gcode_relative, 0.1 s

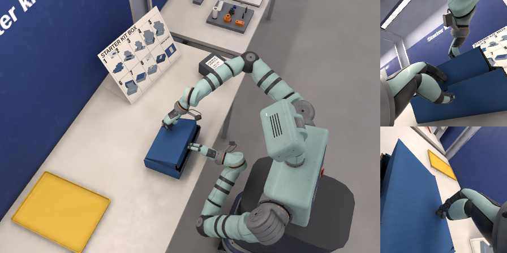R 608 -38 910, 6 7 -100, 66 75 10, 0, tips 11 48 100, 17 37 103, 2 40 104. L 478 -13 879, 80 -15 -58, -59 -36 -72, 34, tips 12 -16 104, 18 -63 105, 4 -63 105. Base. Camera 234 584 2137, 21 -47 -86, -91 -41 0

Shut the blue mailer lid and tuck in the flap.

T1 M100 (thumb) -0.7 -4.1 3.5
T1 M100 (index) 0.7 2.7 1.8
T1 M100 (middle) 0.2 1.5 1.5
T2 G91 G1 X-5.9 Y-0.5 Z1.9 A0.0 B0.0 C0.0 S36.0
